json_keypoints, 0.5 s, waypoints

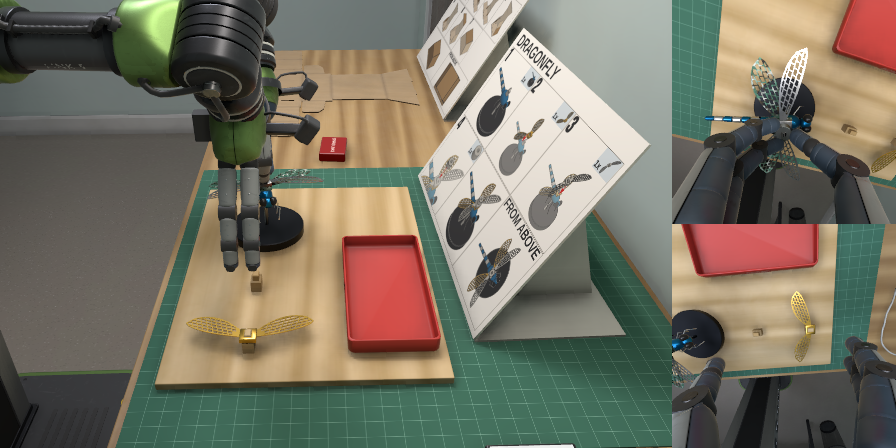R 491 -226 158, 0 0 -100, -1 -100 0, 126, tips 0 -75 146, 12 74 147, -12 74 147. L 494 -32 119, 0 1 -100, 17 -98 -1, 7, tips 0 15 145, 12 -13 147, -12 -6 147. Base. Camera 570 -835 544, 3 84 -54, 100 -4 0
{"right": {"points": [491.4, -226.6, 278.2, 492.0, -153.4, 158.3, 490.8, -299.5, 158.0], "thumb": [0.0, -74.9, 145.6], "index": [11.5, 73.6, 146.7], "middle": [-11.5, 73.6, 146.7]}, "left": {"points": [494.1, -33.5, 238.9, 495.9, -45.9, 118.8, 491.1, -18.9, 119.1], "thumb": [0.0, 14.8, 144.9], "index": [11.5, -12.8, 146.5], "middle": [-11.5, -6.5, 146.5]}, "base": [0.0, 0.0, 0.000]}

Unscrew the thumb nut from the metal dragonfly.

{"right": {"points": [491.0, -226.5, 278.9, 491.4, -153.4, 158.9, 490.8, -299.5, 158.9]}, "left": {"points": [496.2, -33.8, 240.7, 500.6, -40.9, 120.6, 490.2, -23.9, 120.8], "thumb": [0.0, 7.4, 142.2], "index": [11.5, -6.8, 144.1], "middle": [-11.5, 1.7, 142.8]}, "base": [-0.3, -0.3, 0.000]}
